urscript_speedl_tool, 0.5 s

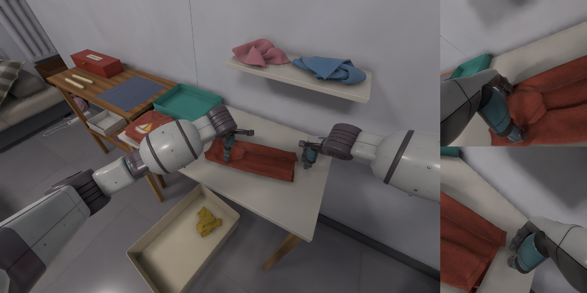R 357 606 460, -2 100 -7, 30 7 95, 14, tips 22 41 153, 30 75 155, 6 75 155. L 31 613 541, -1 100 -9, -7 -9 -99, 97, tips 21 1 153, 30 -116 155, 6 -116 154. Base. Head 12 48. Camera 1381, 0 74 67, 100 0 0

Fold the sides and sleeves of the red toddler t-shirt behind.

speedl(in_tool([0.000, 0.000, 0.000, 0.00, 0.00, 0.00]), a=5) # right
rq_move(224) # right
set_thumb([0.000, 0.000, 0.000]) # right
set_index([0.000, 0.000, 0.000]) # right
set_middle([0.000, 0.000, 0.000]) # right
speedl(in_tool([0.000, 0.005, -0.040, 0.00, 0.00, 0.00]), a=5) # left
rq_move(49) # left
set_thumb([0.000, 0.000, 0.000]) # left
set_index([0.000, 0.000, 0.000]) # left
set_middle([0.000, 0.000, 0.000]) # left
set_base([0.000, 0.000, 0.000])
set_head([0.00, 0.00])
